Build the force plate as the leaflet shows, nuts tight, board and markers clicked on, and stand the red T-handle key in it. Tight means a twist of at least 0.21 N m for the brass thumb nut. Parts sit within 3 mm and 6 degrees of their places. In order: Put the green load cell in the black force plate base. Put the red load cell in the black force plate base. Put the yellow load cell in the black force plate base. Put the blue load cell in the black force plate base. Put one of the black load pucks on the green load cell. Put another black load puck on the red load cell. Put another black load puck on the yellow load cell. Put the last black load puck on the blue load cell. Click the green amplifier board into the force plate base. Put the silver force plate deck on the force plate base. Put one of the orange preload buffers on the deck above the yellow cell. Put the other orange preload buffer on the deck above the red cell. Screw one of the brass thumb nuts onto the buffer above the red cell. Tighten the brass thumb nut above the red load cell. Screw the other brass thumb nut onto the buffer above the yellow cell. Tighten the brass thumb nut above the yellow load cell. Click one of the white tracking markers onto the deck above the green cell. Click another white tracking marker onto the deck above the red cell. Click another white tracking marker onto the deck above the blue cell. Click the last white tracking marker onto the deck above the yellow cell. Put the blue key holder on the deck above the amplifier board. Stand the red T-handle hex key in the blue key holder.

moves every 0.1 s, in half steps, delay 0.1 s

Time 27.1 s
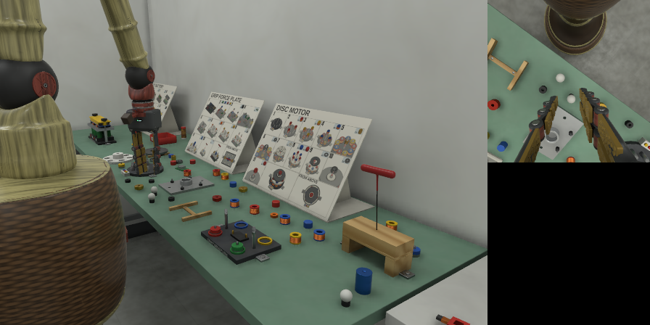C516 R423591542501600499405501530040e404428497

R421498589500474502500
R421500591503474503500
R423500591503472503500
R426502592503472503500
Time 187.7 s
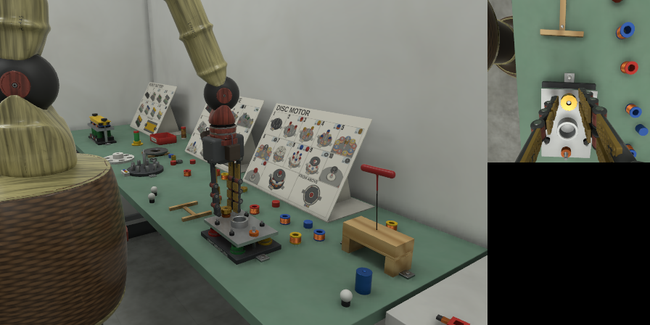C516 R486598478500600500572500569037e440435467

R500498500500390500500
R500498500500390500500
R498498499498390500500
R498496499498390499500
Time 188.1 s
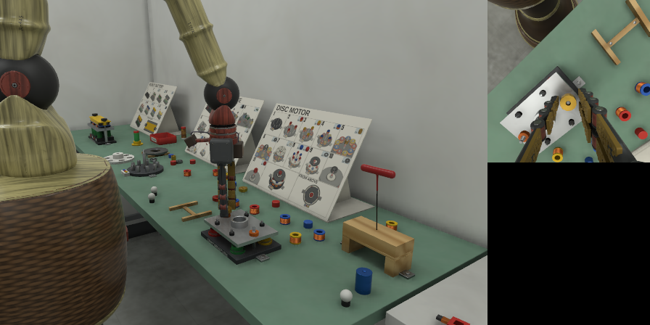C516 R486598478500600500501500600037e440435467

R498496499500390498500
R498498499500390500500
R500498498500390500500
R500498500500390500500
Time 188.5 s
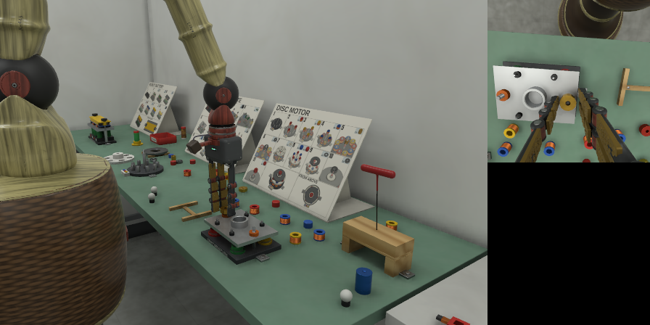C516 R486598478500600500429500571037e440435467

R500496500500392500500
R498496499500390498500
R498496499500390498500
R498498499498390500500
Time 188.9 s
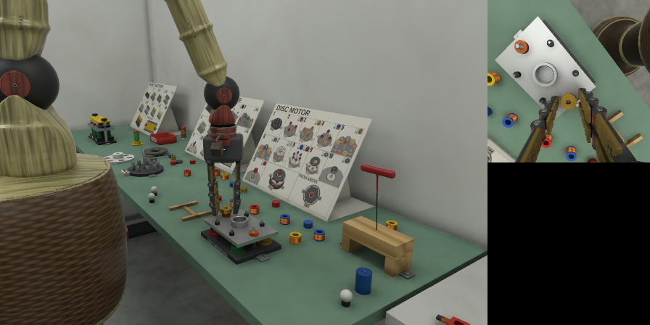C516 R486598478500600500400500499037e440435467

R500498500498390500500
R498498500500390500500
R498496499500390500500
R498496499500390498500
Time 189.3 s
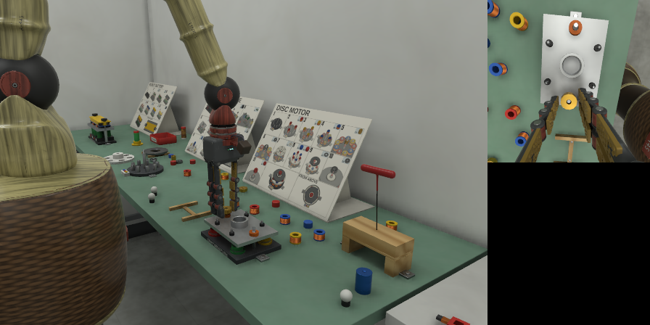C516 R486598478499600500431500428037e440435467

R498498499500394498500
R498498499500414500500
R500496498500436500500
R500496498500464500500
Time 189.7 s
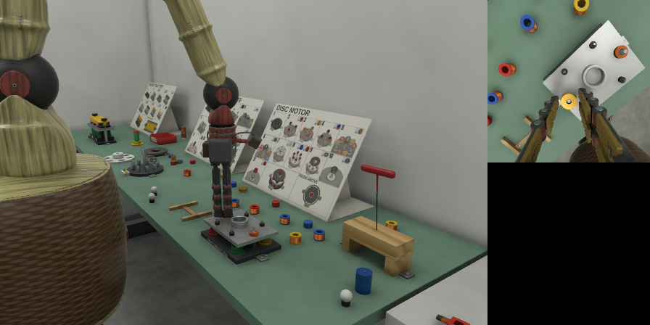C516 R486598478500600500492500400037e440435467

hold
hold
R498498500500502500463
hold
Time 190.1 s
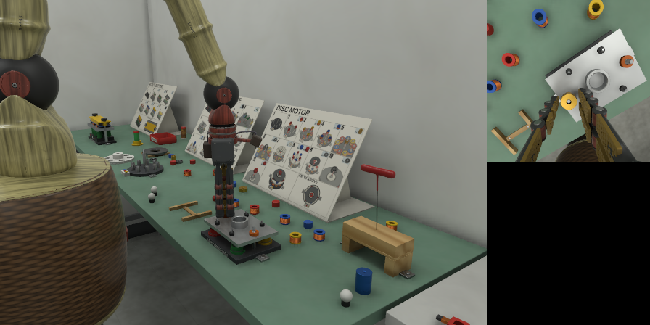C516 R486598477500600500503500400037e440435467

hold
hold
hold
hold
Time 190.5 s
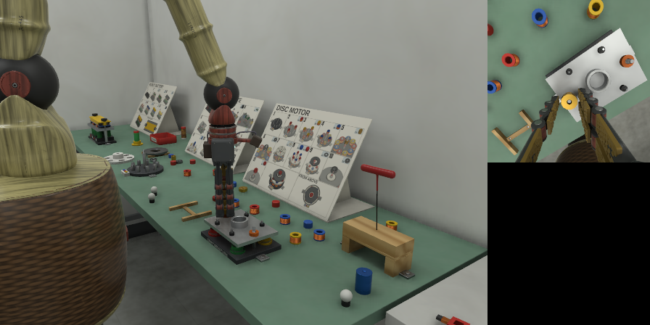C516 R486598478500600500502500400033e440435467

hold
hold
hold
hold
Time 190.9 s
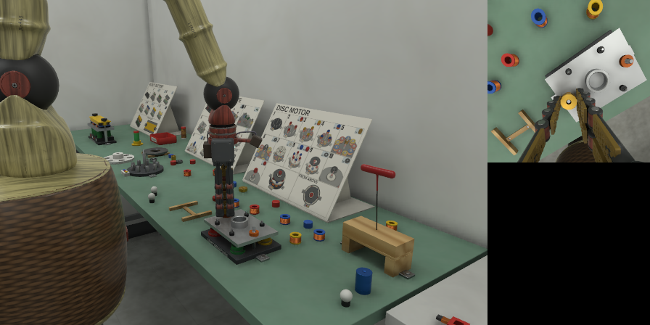C516 R486598477500600500502500400028e440435467

hold
hold
R498496500502528500500
R498496500502560500500
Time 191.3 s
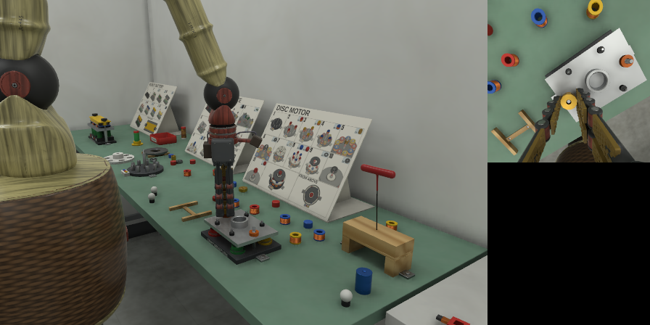C516 R486598477500600500501500400028e440435467

R498496500502586500500
R498496500502598500500
R498496500502606500500
R498496499502608500500
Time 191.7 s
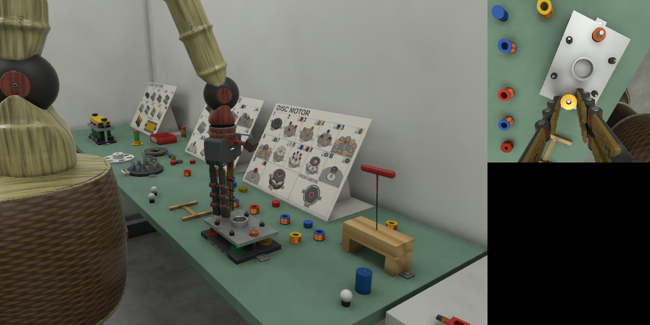C516 R486598478500600500441500419028e440435467

R498496499502608500500
R498496499502606500500
R498496499502606500500
R498496499502608500500
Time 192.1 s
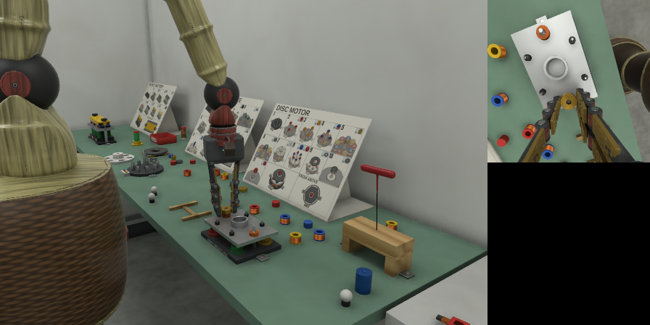C516 R487598478500600500401500483027e440435467

R496496499502608500500
R496496499500608500500
R496496499500608500500
R496496499500608500500
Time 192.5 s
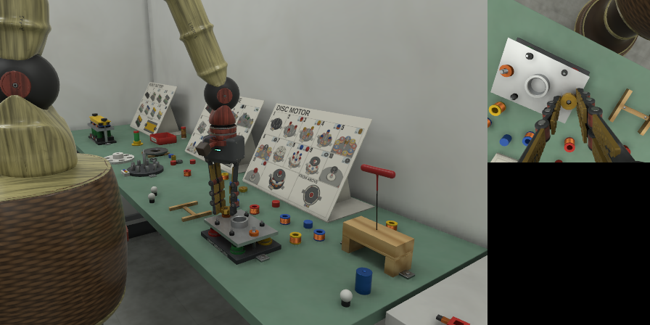C516 R487598478500600500418500557027e440435467

R496496501502608500500
R498494500502608500500
R498494500502608500500
R498494500502608500500
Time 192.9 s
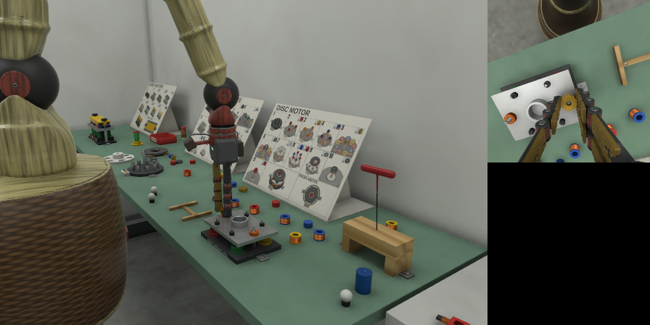C516 R486598477500600500481500598026e440435467

R498494500502608500500
R498494500502610500500
R498494500502610500500
R500494498502610500500
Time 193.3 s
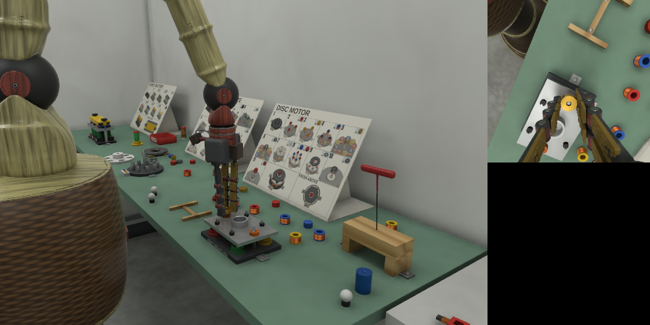C516 R486598478500600500554500584027e440435467

R500494498502612500500
R498496499502612500500
R498496500500610500500
R498494499500606500500
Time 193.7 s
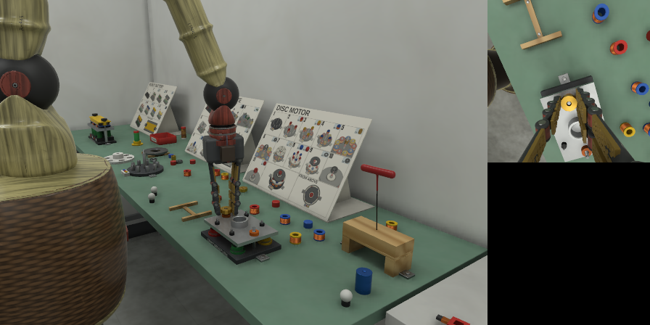C516 R487598478500600500598500521027e440435467

R497496497502590500500
R497496497502568500500
R498496500500538500500
hold
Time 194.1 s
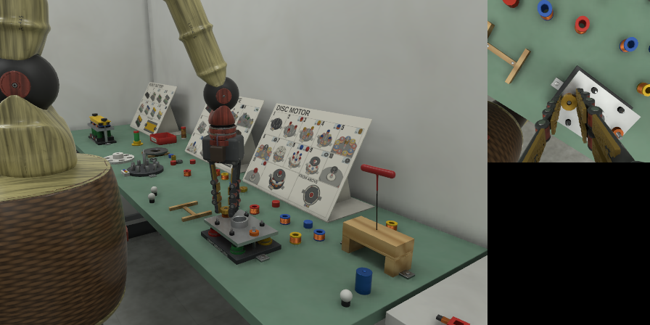C516 R487598478500600500594500465027e440435467

hold
hold
hold
hold
hold
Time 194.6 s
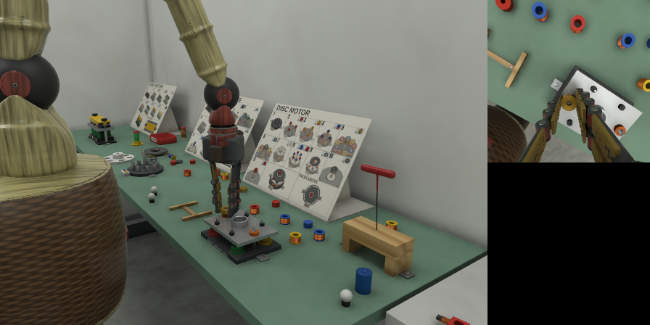C516 R487598478500600500593500463026e440435467

hold
hold
hold
hold
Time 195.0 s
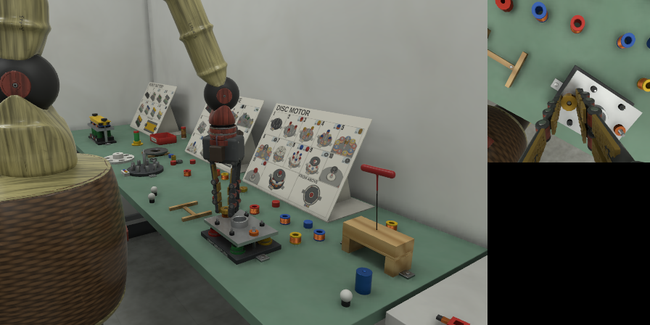C516 R487598478500600500593500463026e440435467

hold
hold
R498494499500528500500
R498494499500558500500
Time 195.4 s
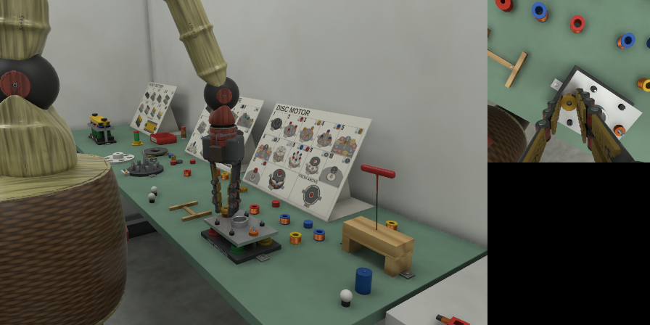C516 R487598478500600500592500462026e440435467

R495494497500580500500
R493496498500586500500
R493496498502580501500
R498494500502564500500
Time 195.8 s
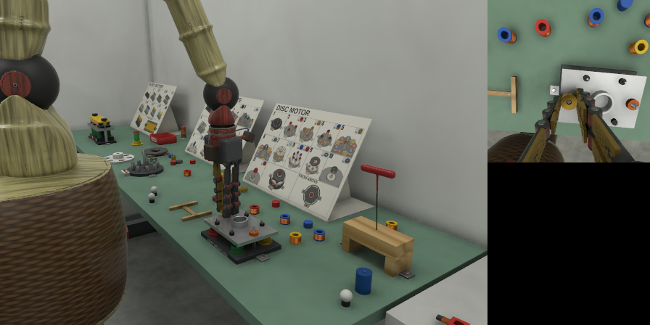C516 R486598478500600500560500420027e440435467

R498496499500540500500
hold
hold
R496494499
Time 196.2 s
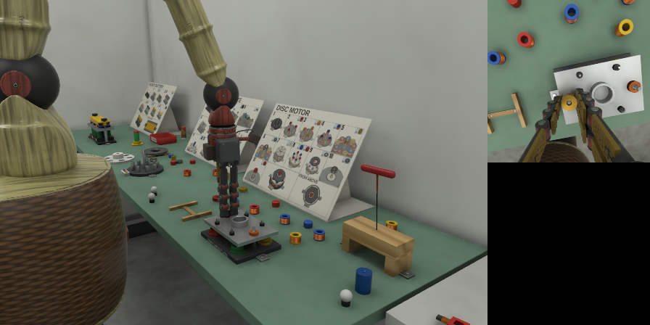C516 R487598478501600500540500408027e440435467

hold
hold
hold
hold
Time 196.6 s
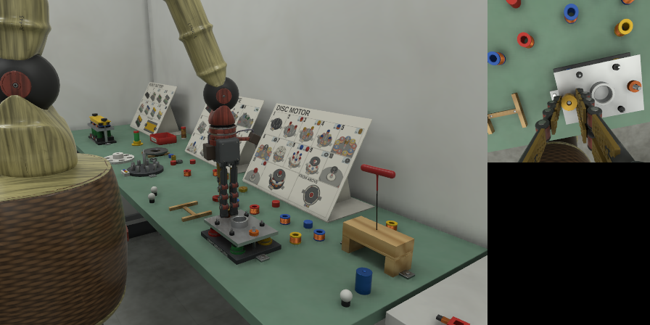C516 R487598478501600500540500408027e440435467

hold
hold
hold
hold
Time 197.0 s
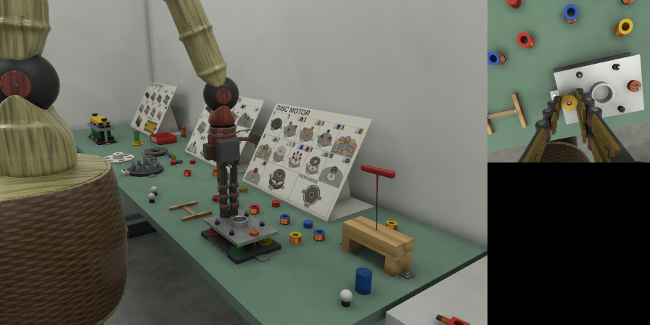C516 R487598478501600500539500408027e440435467

hold
R496494499500500502510
hold
hold
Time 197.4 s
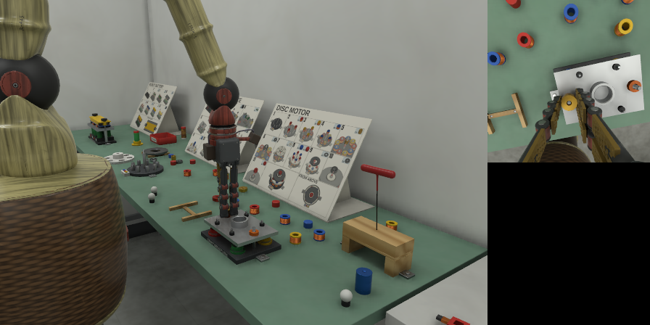C516 R487598478500600500539500408027e440435467

hold
hold
hold
hold
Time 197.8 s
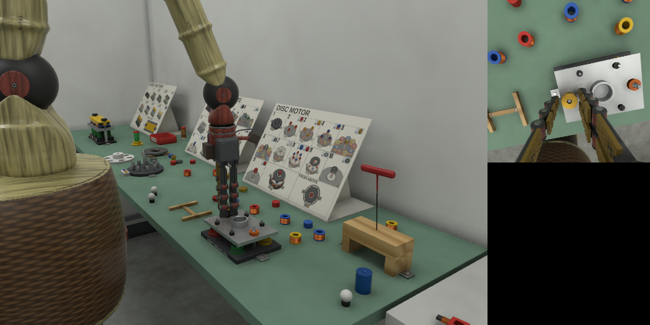C516 R486598478500600500539500408037e440435467

hold
hold
R498496499500484500500
R500494498500464500500
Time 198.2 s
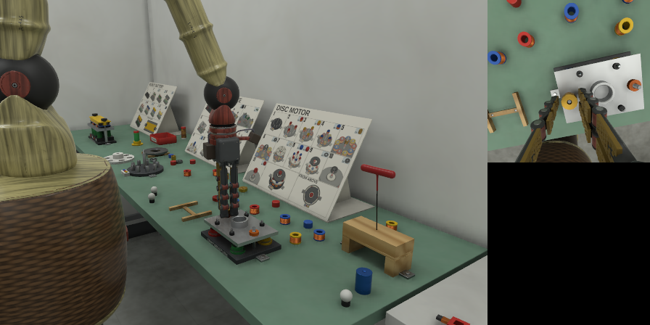C516 R486598478500600500540500408037e440435467

R500494498500434498500
R498496499500410498500
R498498499498398500500
R500496500498396500500
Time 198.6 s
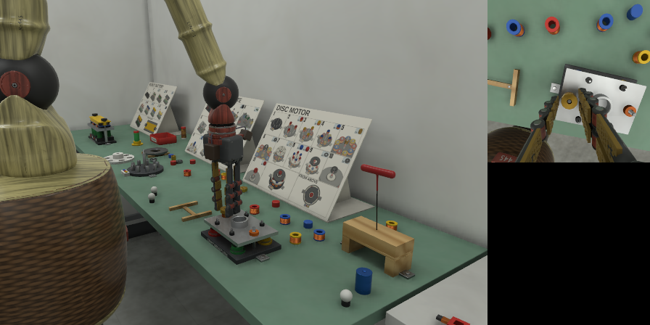C516 R486598478500600500580500440037e439435467

R500496500500396500500
R498498499500394500500
R497498497500394500500
R498498499500394500500
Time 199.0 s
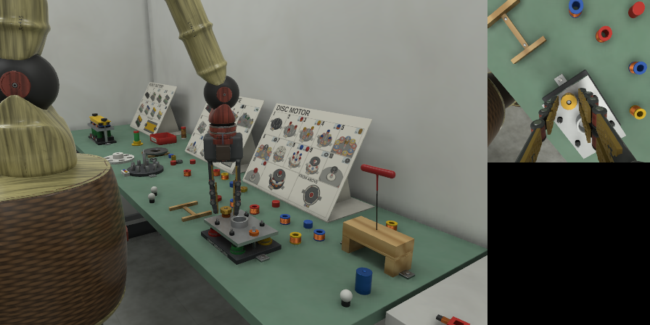C516 R487598478500600500599500512037e439435467

R498496499500396500500
R498496500500396500500
R500496498500396500500
R500498498500394500500
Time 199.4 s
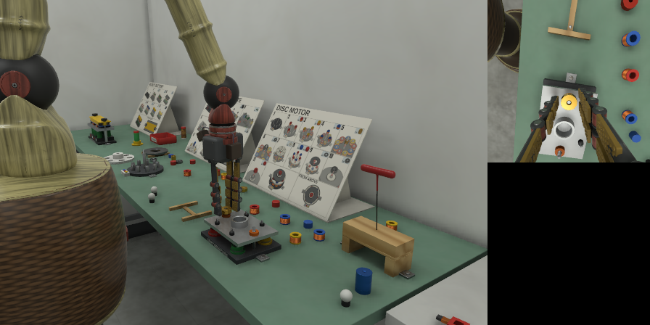C516 R486598478500600500564500577037e439435467

R498498499500394500500
R498498499500398498500
R498496499500416498500
R498494499498436500500
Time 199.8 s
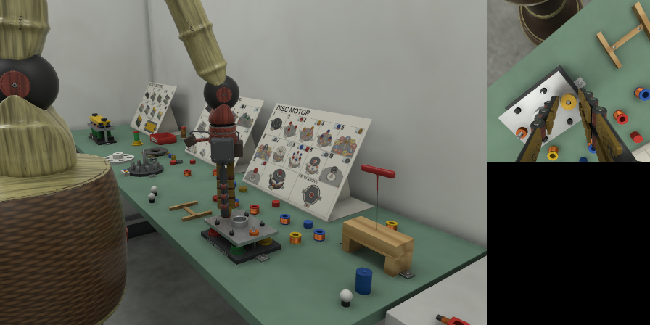C516 R486598477500600500495500600037e439435467

R500486500498464500500
R500476502
R501468512502494500500
R502466526502490500503
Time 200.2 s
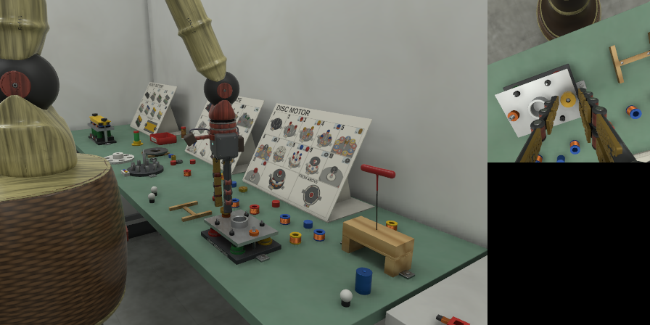C516 R487595478500600500473500596037e438433467

R506476552500482500500
R513486577500472500506
R515498597500464500500
R515504605500462500500
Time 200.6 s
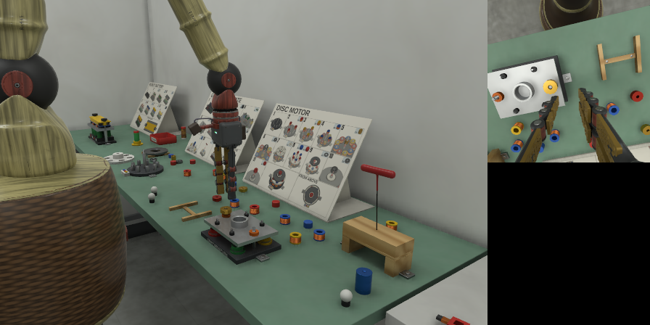C516 R488591490500600500458500591038e435432471

R516508607500460500500
R516510607502460500500
R516512607504460499500
R515516605502460501500
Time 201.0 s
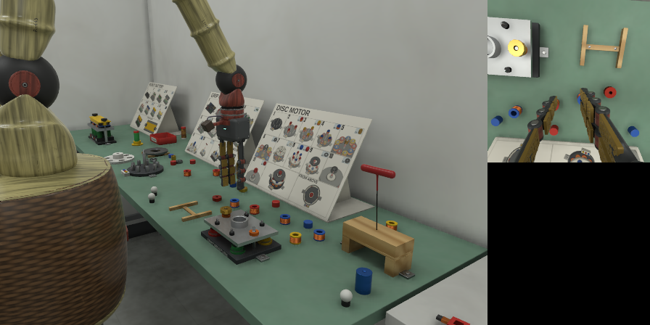C516 R492593513500600499434501575043e439436483

R515518605502458501500
R517522605502460500500
R516522601504462499500
R514524591504464499500
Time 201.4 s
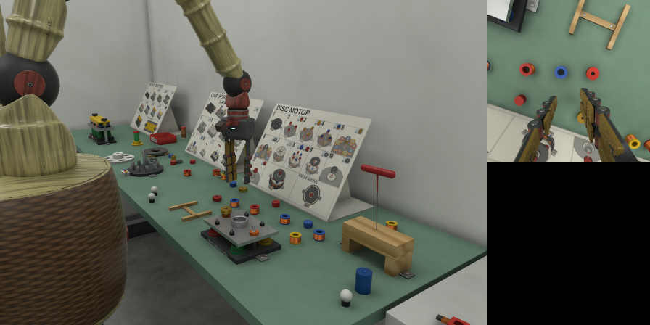C516 R495598536500600499415500553043e443444496

R511520571504472499500
R508518550502480500500
R505514530502488500500
R503510514502494500500
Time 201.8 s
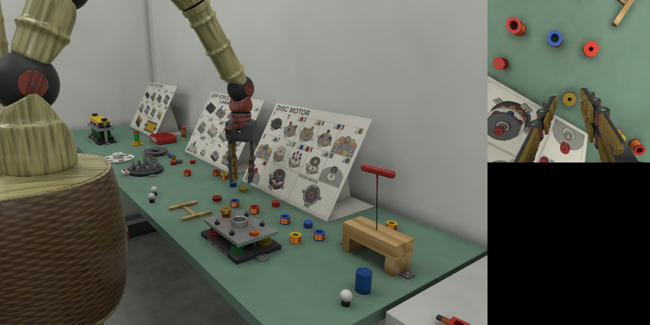C516 R497603550499600499407500536043e446451506

R501504504
hold
hold
hold
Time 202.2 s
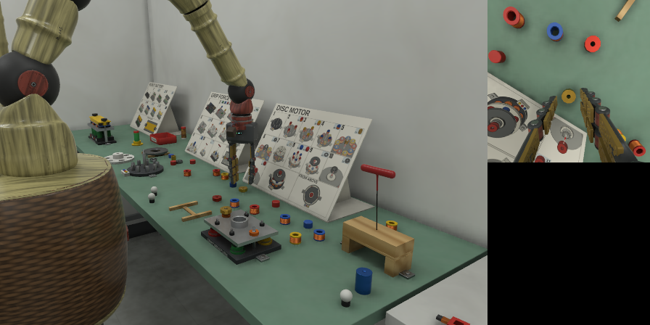C516 R497604551500600500406500534043e447453507

R500498498
hold
R501498498
hold
hold
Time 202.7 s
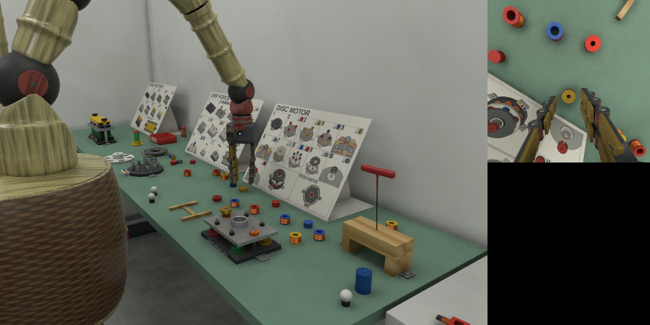C516 R497604552500600500406500534043e447453507

hold
R499500496500498500500
R499506496500496500500
R498518499500494500500
R498524499502494500500
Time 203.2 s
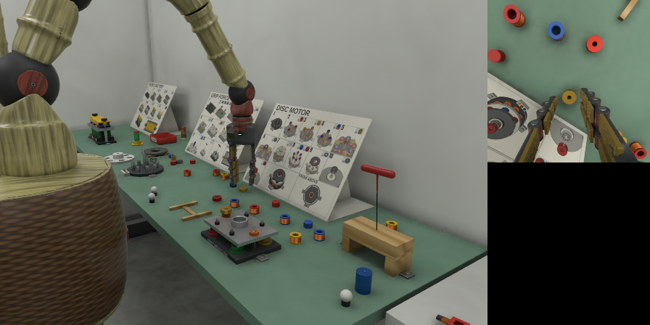C516 R498606551500600500406500533043e447454507

R498524499
R500516498500498498460
R499508496500498498460
R499502496500500500460
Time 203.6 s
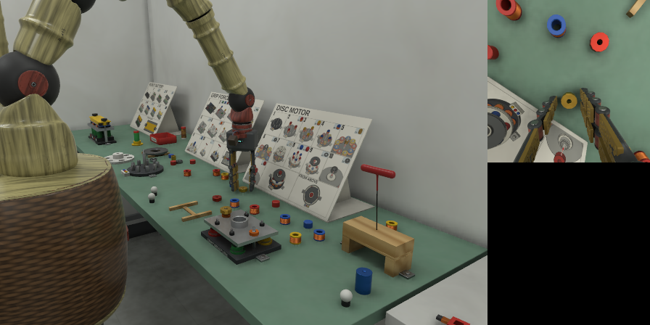C516 R497611551500600500405500530043e449457509

hold
R500496498500500500462
hold
hold
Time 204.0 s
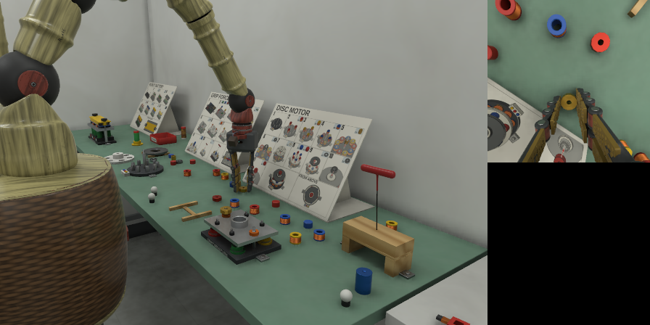C516 R497611551500600500405500530028e449457509

hold
hold
hold
hold
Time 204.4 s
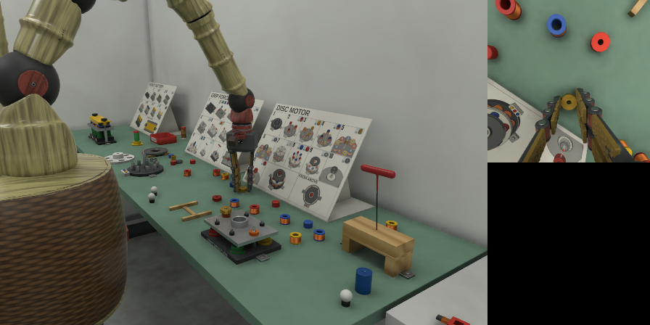C516 R497611551500600500405500530027e449457509

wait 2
R497484497
R498472492502498500500
R501460477502492500500
R501456454500486500500
R502454425498478500500
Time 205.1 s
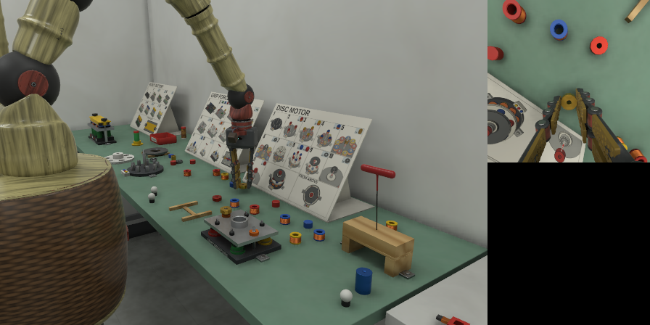C516 R497607550500600500404500528027e447454507

R503456404498470500500
R504462390500464500500
R503466386498464500500
R503472384498464500500
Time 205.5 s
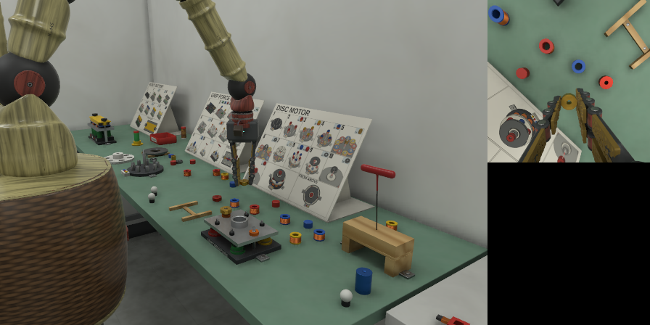C516 R499599532500600501400500508027e445445495

R503474384498462500500
R505476384498462500500
R505476384498462499500
R504480382496462499500
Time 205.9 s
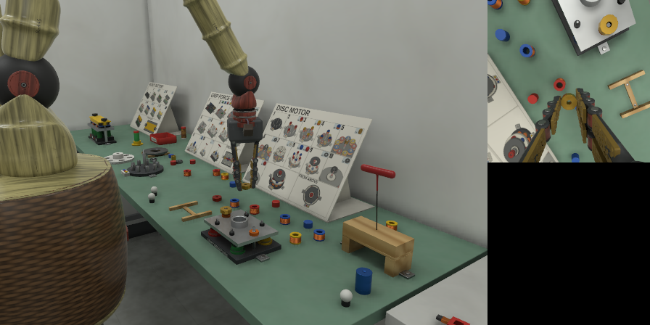C516 R500593508500600501402500481027e444438481

R504482382496462499500
R504484382498462500500
R504484382498460500500
R502488380498460500500
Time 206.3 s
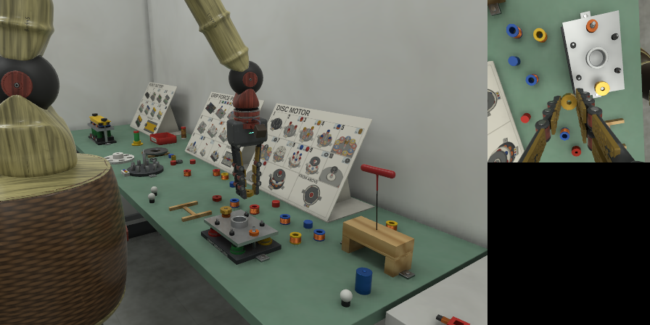C516 R501590485500600501410501455027e442434469

R505490384496462499500
R503496394496466499500
R502500409496470501500
R500506434498478500500
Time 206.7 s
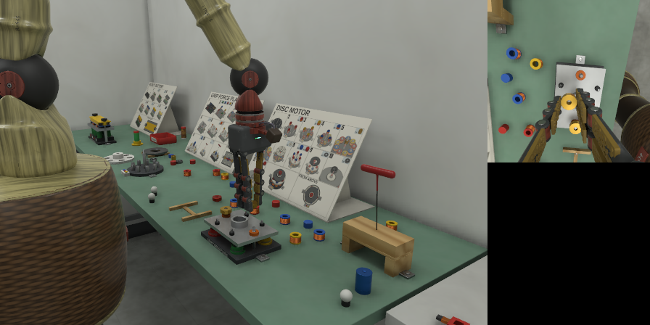C516 R503588461500600501426501433027e441433457

R500512459498486500500
R500514482
R499512494
R498506500
